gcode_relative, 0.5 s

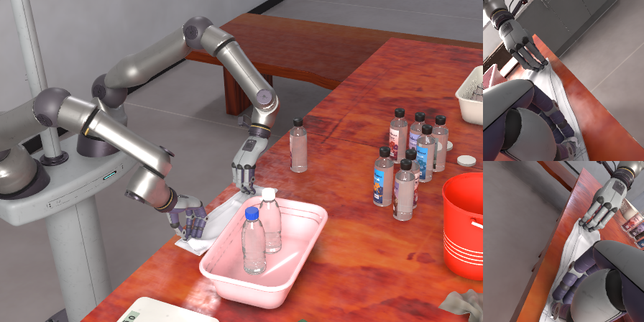R 552 6 17, 7 3 -100, -6 100 3, 3, tips 16 42 136, 23 61 137, 6 64 138, -13 64 134. L 527 279 17, 10 -2 -100, -11 99 -3, 6, tips 16 -41 136, 23 -63 137, 5 -65 137, -13 -65 134. Camera 1713 -996 1096, -60 63 -49, 75 66 -6

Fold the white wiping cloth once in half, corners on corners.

T1 G91 G1 X0.0 Y-3.8 Z0.4 A-0.8 B-0.3 C-0.1 S32.2
T1 M100 (thumb) -0.3 -10.0 0.3
T1 M100 (index) 0.4 10.1 1.0
T1 M100 (middle) 0.0 8.1 0.1
T1 M100 (ring) 0.2 5.2 0.0
T2 G91 G1 X-0.8 Y5.4 Z0.6 A0.8 B0.0 C0.1 S30.5
T2 M100 (thumb) 0.7 11.1 -0.6
T2 M100 (index) 1.2 -10.3 0.4
T2 M100 (middle) 0.0 -5.8 0.6
T2 M100 (ring) 0.1 -6.1 0.0
